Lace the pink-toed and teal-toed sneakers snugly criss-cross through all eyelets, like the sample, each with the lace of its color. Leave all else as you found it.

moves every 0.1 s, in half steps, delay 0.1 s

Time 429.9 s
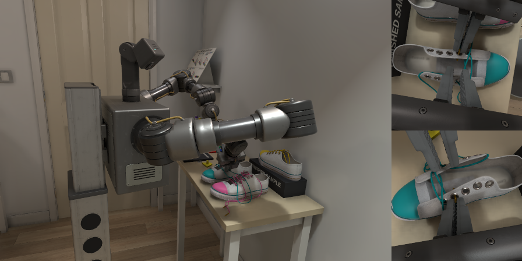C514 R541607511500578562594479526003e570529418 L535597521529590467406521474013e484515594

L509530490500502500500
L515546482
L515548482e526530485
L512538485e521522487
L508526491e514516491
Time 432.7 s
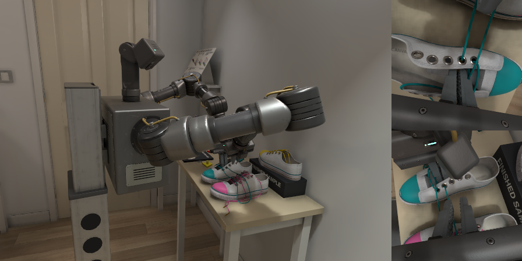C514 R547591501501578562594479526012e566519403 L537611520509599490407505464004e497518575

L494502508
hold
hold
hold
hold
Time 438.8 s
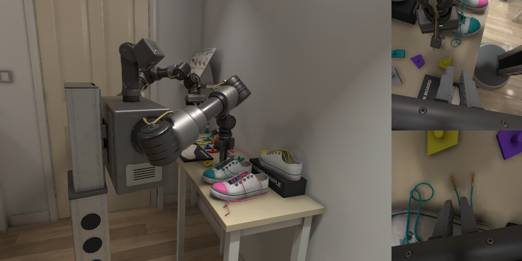C514 R539614544500600500569500572012e537518485 L509561572523582447408500461013e428510620

hold
hold
R493526504500496500500
R491548510500494500500e501540516
R490552508e504548518
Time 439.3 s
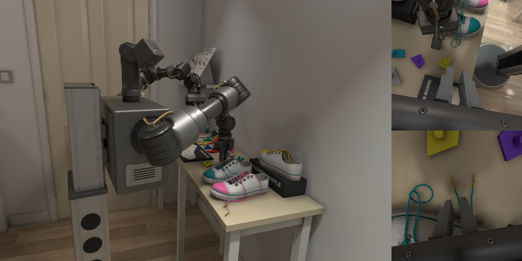C514 R538616544500600500568500573012e537519485 L509561572523582447408500461013e428510619

R496536506e505534509
R498522501e504522505
R500510500e503512501
R500504500
R500502500500498500500
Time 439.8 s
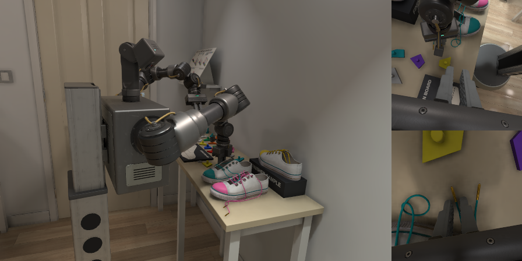C514 R537623545500600500567500574012e538527488 L509561572523582447408500461013e428510620

R500502500500498500488
hold
hold
hold
hold
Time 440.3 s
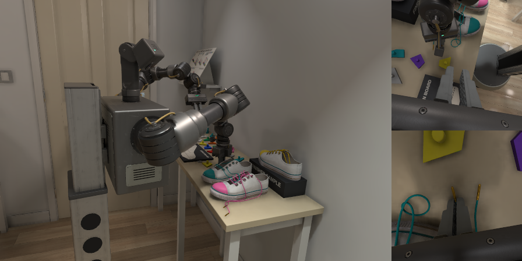C514 R537623545500600500566500575002e538527488 L509561572523582447408500461013e428510619

R500496500
R500488500
R502476499 L500500500
R499472498
R499480498
hold
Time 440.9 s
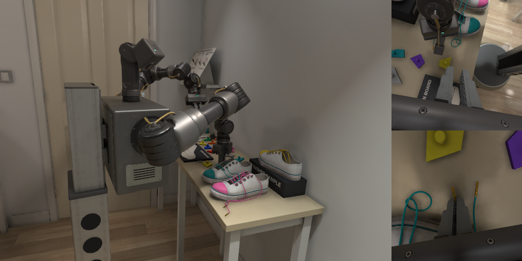C514 R537619545500600500566500575002e537525487 L509561572523582447408500461013e428510619

hold
hold
R501486497
R502468495499504498500 L501502497
R509434489502514495500 L509510490500502500500
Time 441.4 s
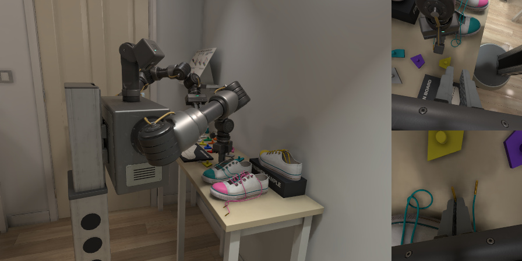C514 R538617545500600500567500575002e537524487 L509561572523582447408500461013e428510619

R514406478506526492500 L520522478500504500500
R525384462511542488500 L538538462498508501500
R528376446513550489500 L550550449497510499500
R525382424518542498500 L547546452497508499500
R518390403525526511500 L533534466
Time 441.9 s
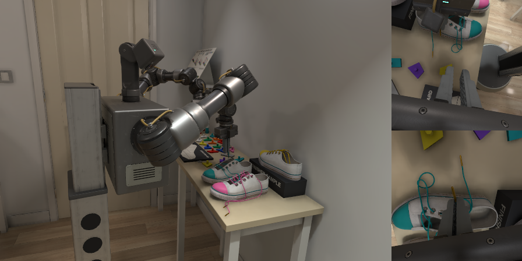C514 R542593537509599507584489552002e541508475 L516569564520581445406500466013e437512619

R512402386528512520500 L515516482499502498500
R507410379530504526500 L506506492
R505416378529500528500 L501500497
R504416380529498528500
R504416382529498528500e516520300
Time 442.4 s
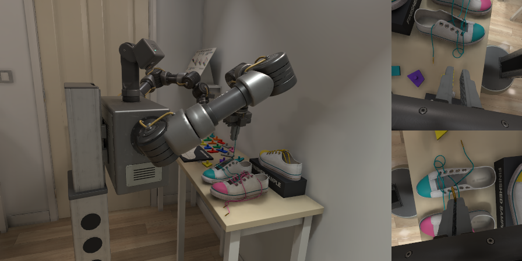C514 R545570510493595530590493543002e556500432 L519572561520581444406500467013e442514618

R506412386531498528500
R511402395531498523500
R516392404532498521500
R520384415532498519500
R524380420534498518500
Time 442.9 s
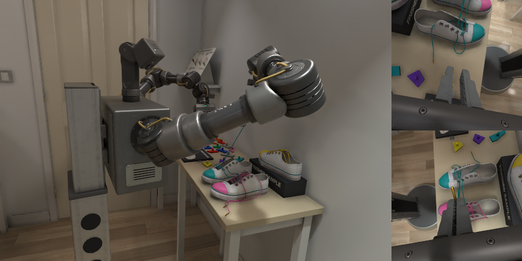C514 R547546484476581553591499542002e556506388 L519572561520581444406500467013e442514618

R526376421534498518500
R528372421536498517500e461518422
R525378424533500516500
R523388431530500513500
R517412445523500511500
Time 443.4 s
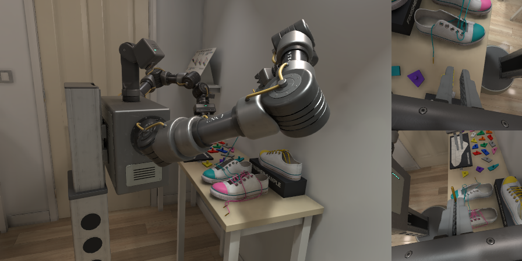C514 R553517465466560573591500542002e547511367 L519572561520581444406500467013e442514618

R514436459517498507500
R509460476510500505500
R504476488505500502500
hold
R499496498
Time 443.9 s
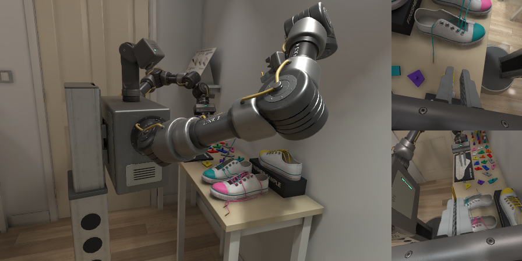C514 R556505457463550579591500542002e544512362 L519572561520581444406500467013e442514618

hold
hold
hold
hold
hold
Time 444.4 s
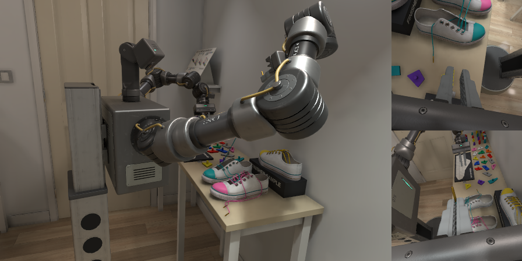C514 R556504457463550579591500543002e544512363 L519572561520581444406500467013e442514618

R498520505495500498500
R496546514485500493500
R494586525471500489500
R491616537460502482500
R487638542453502480500
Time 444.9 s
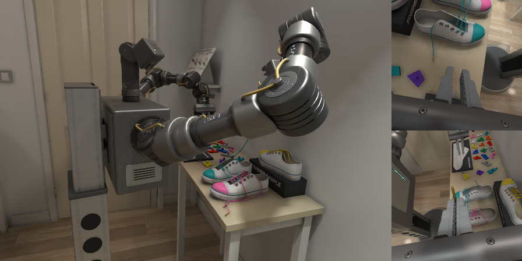C514 R555516460466561572591501542002e545510364 L519572561520581444406500467013e442514618

R488646544450502477500
R488648544450502477500e526468569
R488646544450504477500e530466587
R485636554452504478500e534466613
R481628563453504480500e536468644
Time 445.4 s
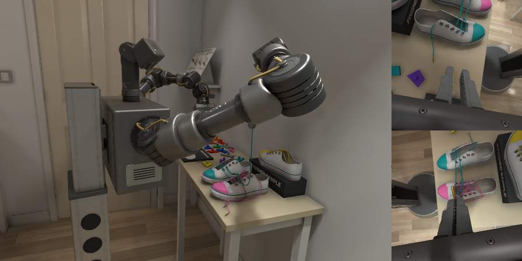C514 R552551471482589541592501540002e551504379 L519572561520581444406500467013e442514618

R480624579451506481500e532468679
R479620587451508481500e518474707
R477620592451508481500e491476729
R478616592451506479500e467490737
R487604585451504479500e435500738
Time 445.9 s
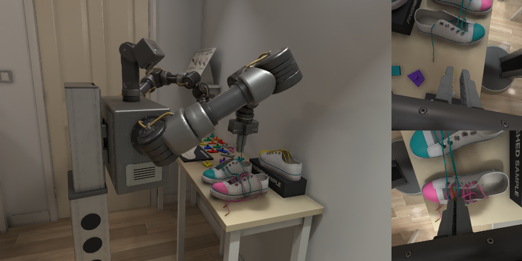C514 R547581491498600502594502535002e556497423 L519572561520581444406500467013e442514618

R498588575451502479500e419520722
R504568560461502484500
R504550543471500489500
R504532524485500493500
R502518512492500496500
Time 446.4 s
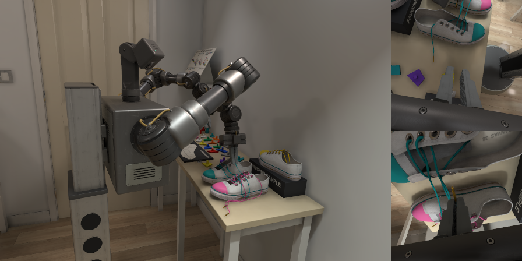C514 R547599506511594468594501533002e540503471 L519572562520581444406500467013e442514618

R499508504
hold
hold
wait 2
R499500503500502500509
R496502506
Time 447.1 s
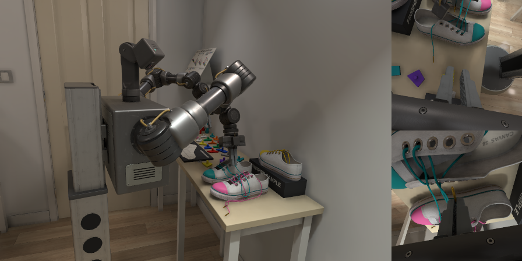C514 R547601507512593466594500533002e538505476 L519572561520581444406500467013e442514618

R495504510500502500500
R495504510
R496506512
R498506511
R498506511
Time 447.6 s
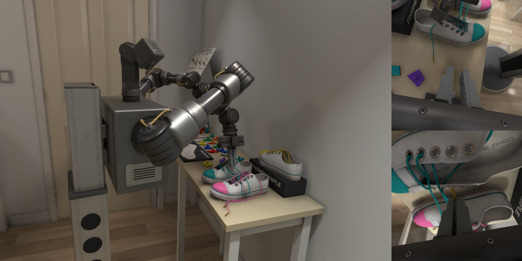C514 R546602509511593466595500532003e537506478 L519572561520581444406500467013e442514618

R497506510502500499500
R496506508517500501500
R497508503532500502500
R500506500543500502500
R500506500546498503500 L502500495
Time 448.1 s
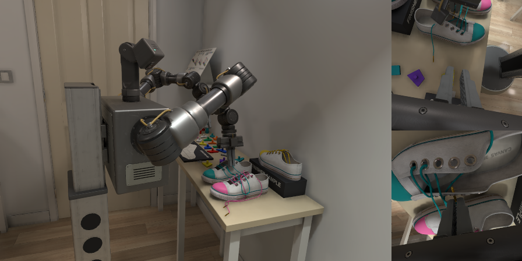C514 R545603512511596475595497532003e541507474 L519572562520581444406500467013e442514618

R499504503546498503509 L504506488503500501500
R498504505546496503500 L511514477504500499500
R499502504544496504500 L524528454509500497500e542490481
R499502503544494504500 L534540433513500495500
R499502503544494504500 L543548416517500494500
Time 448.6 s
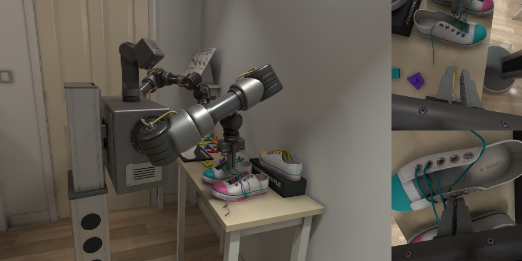C514 R545604512509599513594487531003e556508451 L522575557520582447406502467013e446513617

R499502503544494506500 L546550411519500494500
R499502503541492509500e540548406 L546552411519500494500
R499502503540492512500 L545550415519500494500
R499502503541492514500 L544550417517500494500e594494428
R499502503539492514500 L539546423517500494500e586496424
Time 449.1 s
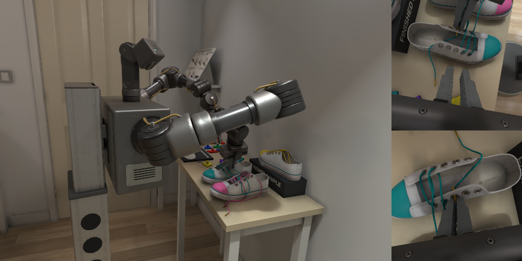C514 R545605513502589546593482531003e566518429 L532587536524588460406511468013e469512605

R501502502526494508500 L530536439513498495500e565498438
L519522462e541502459
L509508484503500497500
hold
hold
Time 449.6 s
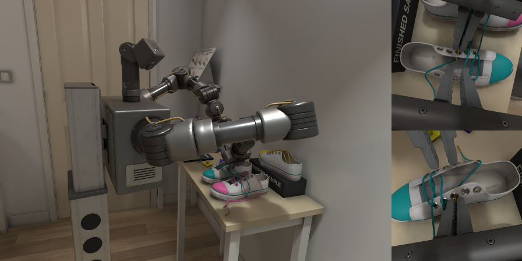C514 R545605513495578562593482531003e570529416 L539595524527591468406517469013e483511592

hold
hold
hold
hold
L506520494
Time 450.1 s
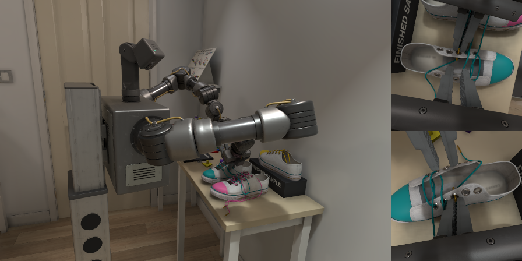C514 R545605513495579562593482531003e570529416 L539595524527591468406517469013e483511592

L513538487
L515550482
L516542484499498498500
L511534488
L506520492
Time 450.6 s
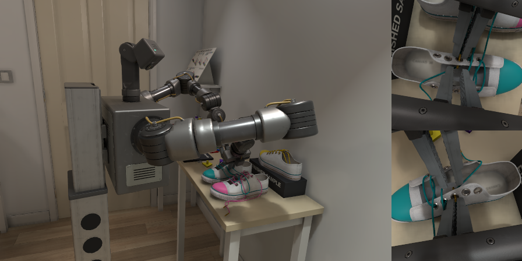C514 R545605513494579562593482531003e570529416 L542603521528591468407518469013e488517590

L502512495
hold
L502502499
hold
L500500500500500500488
hold
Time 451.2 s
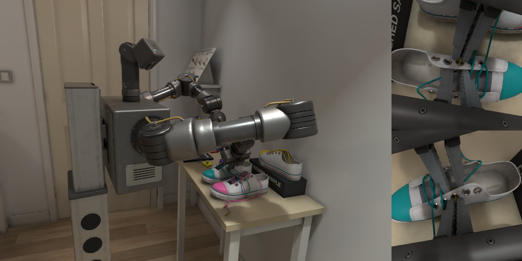C514 R545605513495579562593482531003e570529416 L543606520528591468407518469013e489520589

hold
hold
hold
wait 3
R500500500500500500510 L500500500500500500509
R500500500500500500509
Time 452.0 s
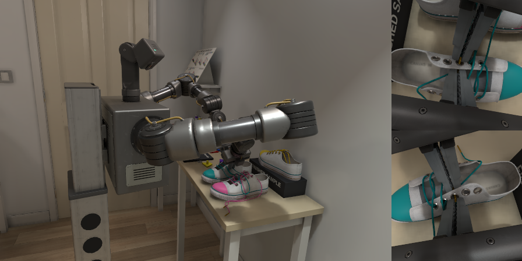C514 R545605513495579562593482531003e570529416 L543606520528591468407518469003e489520589

hold
hold
R499496498
R500490494
R505476484 L499502503504498505500
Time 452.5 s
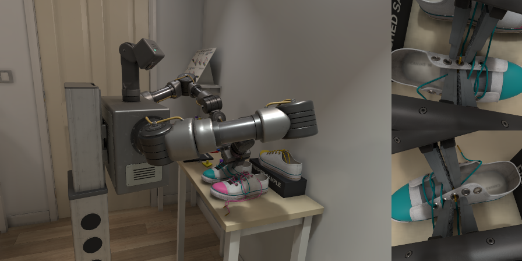C514 R545605513495579562593482531012e570529416 L543606520528591468407518469003e489520589

R513458470 L498508505511494513500
R527438461 L496514508520492523509
R540424455 L494518508532490531500e542466407
R543428460 L494518508537488534500
R533446472 L492516509539490533500
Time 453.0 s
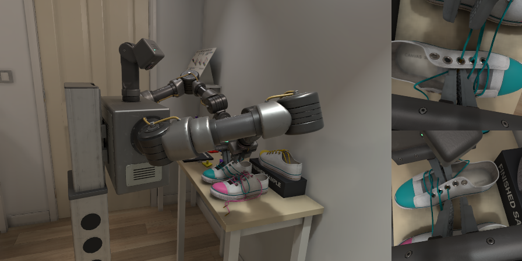C514 R550592505495579562593482531012e567523405 L542608521514598483406507466004e494516579

R518470485 L494512506528494526500
R509488497 L498504505515496514500
hold
R499500503
hold
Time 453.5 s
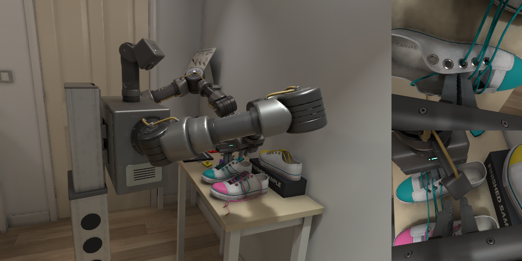C514 R554586502495579562593482531012e565519399 L541610522500600500408500462004e501513562

hold
hold
hold
hold
R501498496499510511500 L498500501500500500490
R501496491497524522500e497494491 L500500500503502501500
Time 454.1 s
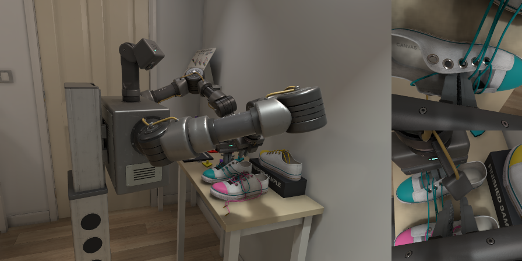C514 R554586502495579562593482531012e565519399 L541610522500600500408500462003e501513562

R503490484494542538500 L504498507515504506500
R502486480491556549500 L513494513527508510500
R503484478490568558500 L521494518531510511500
R504484475488572563500 L530494519529508509500
R504484475486572564500 L536496519519498506500
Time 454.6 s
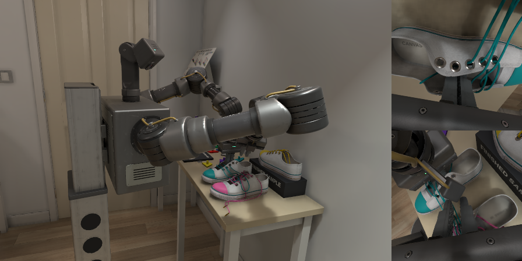C514 R554584498491579560598519490012e564519395 L544609525494599515406500467003e504512551

R503484478485572562500e492496477 L543500519510490503500
R502486476483572561500e492494482 L546500516502486499500
R502484476483572561500e492496482 L548496515498488494500
R504484475483572561500e494500481 L544480519492498477500
R505484477480572560500 L537468523486508460500
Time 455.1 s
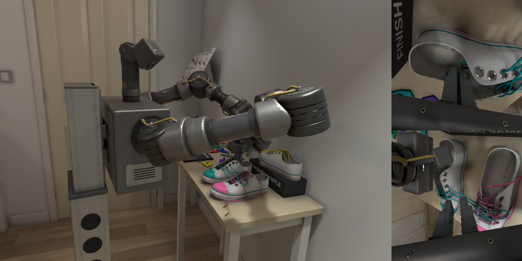C514 R555580492484580557553556436012e562519390 L554609529493598520408501460003e507516540

R503484478480572560500 L529462536486514448500
R499482479478572558500 L519468550490516446500
R500484477478572558500 L502486563500514462500e457474591
R504484475476574559500 L490508569509510482500e471486558
R506486475475574557500 L479540568518506502500
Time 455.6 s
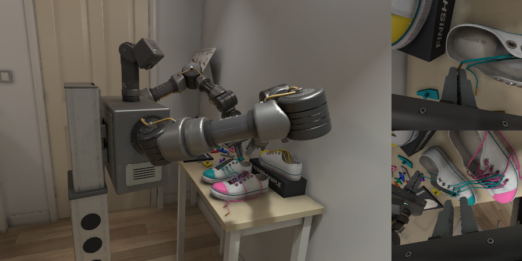C514 R556576487478581555479551417012e561520386 L559603540530595513411532469003e498508564

R504484475473572556500 L471562565523502513500
R502486476473570556500 L467558570528502526500
R503486478474568553500e494498489 L464536582531502536500e524534477
R502490482478554541500 L463514589532504544500e525530468
R502492489486536528500 L463506582528504545500
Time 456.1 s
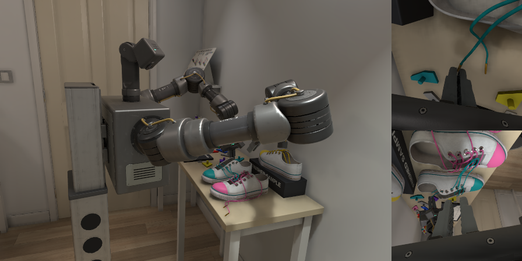C514 R557573481472581552420510441012e560520383 L552613558513594532405521478003e500512565

R500496494493518515500 L473508556519504538500
L484518522507502527500
L496530489494502513500
L503538472486500503500
L504534473486500496500
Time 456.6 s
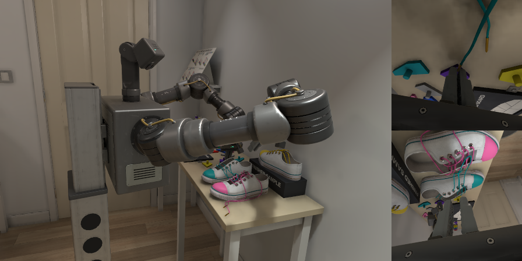C514 R557572479471581551413499451012e560520382 L547618565493592539402500482003e505519558

L503528484490500497510
hold
hold
L500500500498500501500
L498498501
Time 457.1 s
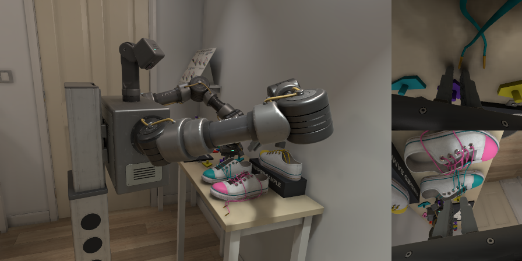C514 R557572480471581551413499451012e560520382 L548622563494594534402500482013e505523560

L498488501
L499474496497498499500
L496462482489488493500
L491458467479474488500
L486468448465460484500
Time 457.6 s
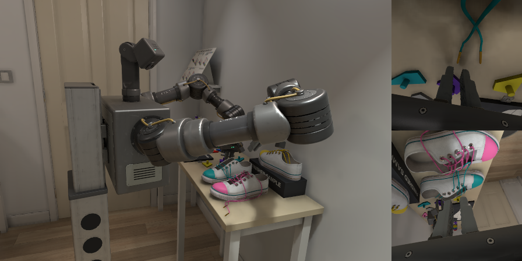C514 R557572479471581551413499451012e560520382 L548617560495596529403502477013e504520562

L483484436459452484500
L487494443462456488500
L490498459472468493500e477510550
R500500500 L495498479484484497500
hold
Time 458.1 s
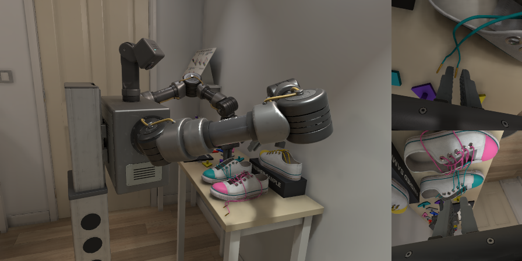C514 R557572480471581551413499451012e560520382 L544614549500600501415501447013e497519577

hold
hold
hold
hold
L500500500
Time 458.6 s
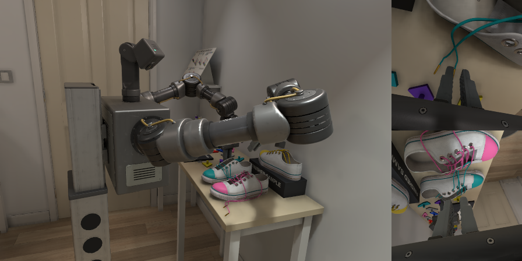C514 R557572480471581551413499451012e560520382 L544614548500600500416500446013e496519579

hold
hold
hold
hold
hold
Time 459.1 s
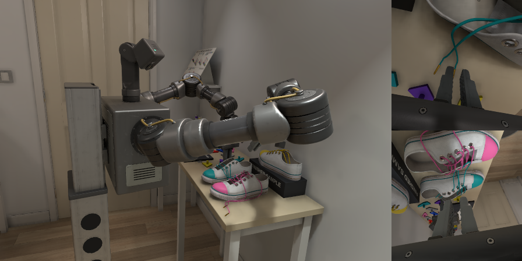C514 R557572480471581551413499451012e560520382 L544614548500600500416500446013e496519578

hold
hold
hold
hold
hold
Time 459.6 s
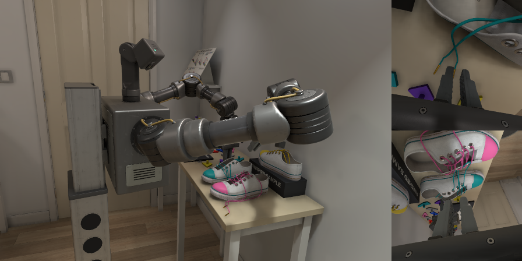C514 R557572480471581551413499451012e560520382 L544614548500600500416500446013e496519578

hold
hold
hold
hold
hold
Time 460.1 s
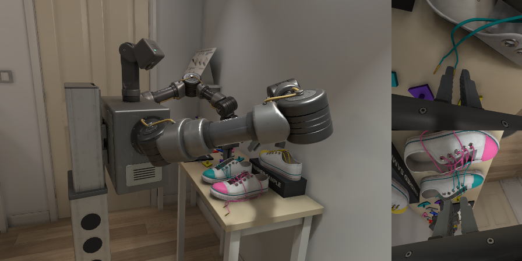C514 R557572480471581551413499451012e560520382 L544614548500600500416500446013e496519578

hold
hold
hold
hold
hold
